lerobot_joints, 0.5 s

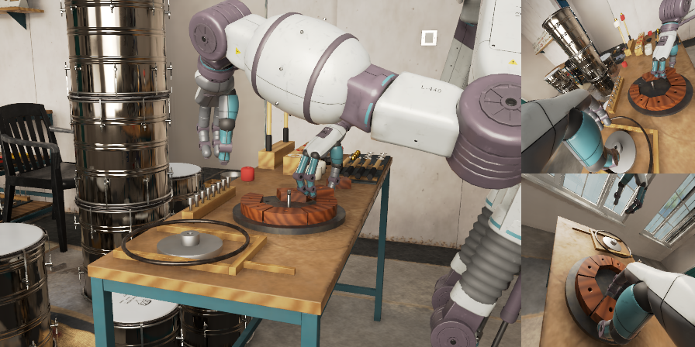R joints 23 34 -50 125 26 -66 6, 406 20 61, 0 0 -100, 59 81 0, 46, tips 21 26 153, 29 92 154, 5 93 154. L joints 10 47 10 115 73 -81 -35, 520 401 215, 0 0 -100, -64 76 0, 50, tips 21 -23 153, 29 -93 154, 6 -93 154. Torso joints 540. Camera 103 1283 390, 34 -91 -22, -94 -35 1
{"right_j1.pos": 22.7, "right_j2.pos": 33.7, "right_j3.pos": -50.1, "right_j4.pos": 125.2, "right_j5.pos": 25.5, "right_j6.pos": -65.7, "right_j7.pos": 6.0, "right_grip.pos": 39, "right_thumb_x.pos": 21.2, "right_thumb_y.pos": 26.1, "right_thumb_z.pos": 152.8, "right_index_x.pos": 29.4, "right_index_y.pos": 92.2, "right_index_z.pos": 154.3, "right_middle_x.pos": 5.3, "right_middle_y.pos": 93.0, "right_middle_z.pos": 153.9, "left_j1.pos": 10.1, "left_j2.pos": 47.1, "left_j3.pos": 10.3, "left_j4.pos": 115.1, "left_j5.pos": 73.4, "left_j6.pos": -80.7, "left_j7.pos": -35.1, "left_grip.pos": 42, "left_thumb_x.pos": 21.4, "left_thumb_y.pos": -22.8, "left_thumb_z.pos": 152.9, "left_index_x.pos": 29.4, "left_index_y.pos": -93.0, "left_index_z.pos": 154.3, "left_middle_x.pos": 5.5, "left_middle_y.pos": -93.2, "left_middle_z.pos": 154.3, "t1.pos": 539.9}

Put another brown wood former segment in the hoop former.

{"right_j1.pos": 22.5, "right_j2.pos": 33.7, "right_j3.pos": -50.4, "right_j4.pos": 124.1, "right_j5.pos": 25.3, "right_j6.pos": -64.4, "right_j7.pos": 5.4, "right_grip.pos": 27, "right_thumb_x.pos": 22.8, "right_thumb_y.pos": 47.7, "right_thumb_z.pos": 147.9, "right_index_x.pos": 29.1, "right_index_y.pos": 76.8, "right_index_z.pos": 151.3, "right_middle_x.pos": 5.6, "right_middle_y.pos": 85.4, "right_middle_z.pos": 152.0, "left_j1.pos": 10.1, "left_j2.pos": 47.1, "left_j3.pos": 10.3, "left_j4.pos": 115.1, "left_j5.pos": 73.4, "left_j6.pos": -80.7, "left_j7.pos": -35.1, "left_grip.pos": 42, "left_thumb_x.pos": 21.6, "left_thumb_y.pos": -22.6, "left_thumb_z.pos": 152.9, "left_index_x.pos": 29.4, "left_index_y.pos": -92.4, "left_index_z.pos": 154.3, "left_middle_x.pos": 5.3, "left_middle_y.pos": -93.7, "left_middle_z.pos": 154.3, "t1.pos": 539.9}
